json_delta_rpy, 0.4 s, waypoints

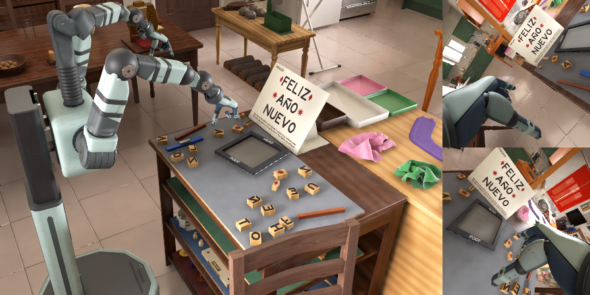R 535 -170 261, 0 0 -100, 100 0 0, 60, tips 13 -11 103, 13 88 104, 5 37 63, -8 34 56. L 466 312 332, 0 0 -100, -100 0 0, 60, tips 13 11 103, 13 -88 104, 5 -37 62, -8 -34 55. Base. Camera -101 -1467 1108, 36 75 -55, 90 -43 0

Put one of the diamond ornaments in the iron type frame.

{"right": {"position": {"x": 0.8, "y": -0.2, "z": -0.5}, "thumb": {"thumb_x": -0.2, "thumb_y": 0.4, "thumb_z": 0.1}, "index": {"index_x": 0.2, "index_y": 1.4, "index_z": -0.1}, "middle": {"middle_x": -0.1, "middle_y": 0.2, "middle_z": 0.3}, "ring": {"ring_x": 0.0, "ring_y": 0.1, "ring_z": 0.0}}, "left": {"position": {"x": 0.6, "y": -0.3, "z": -0.3}, "thumb": {"thumb_x": -0.1, "thumb_y": -0.3, "thumb_z": 0.1}, "index": {"index_x": 0.2, "index_y": -1.4, "index_z": -0.1}, "middle": {"middle_x": 0.0, "middle_y": 0.0, "middle_z": -0.1}, "ring": {"ring_x": -0.1, "ring_y": 0.1, "ring_z": -0.1}}, "base": {"forward": 24.2, "left": -24.0, "turn_left": 13.8}}
